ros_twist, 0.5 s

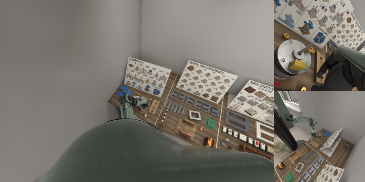R 475 -185 89, -24 -9 -97, 37 -93 0, 11, tips 20 35 148, 21 78 149, 8 52 88, -13 48 78. Base. Head -17 57. Camera 96 -20 1001, 52 -16 -84, -30 -95 0

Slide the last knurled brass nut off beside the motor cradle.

twist: {linear: {x: 0.140, y: -0.024, z: 0.081}, angular: {x: 0.29, y: -0.33, z: 1.08}}
gripper: {position: 0.015}
thumb: {thumb_x: 0.000, thumb_y: 0.000, thumb_z: 0.000}
index: {index_x: 0.000, index_y: 0.000, index_z: 0.000}
middle: {middle_x: 0.000, middle_y: 0.000, middle_z: 0.002}
ring: {ring_x: 0.000, ring_y: 0.000, ring_z: 0.000}
cmd_vel: {linear: {x: 0.000, y: 0.000}, angular: {z: 0.000}}
head: {pan: 0.00, tilt: 0.00}
